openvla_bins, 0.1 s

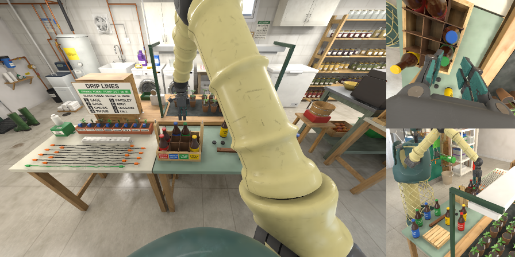R -70 -86 869, 0 78 62, 3 -62 78, 41. Base. Camera 1515, 0 -78 -62

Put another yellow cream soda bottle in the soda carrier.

147 126 132 128 128 128 94 128 128 128
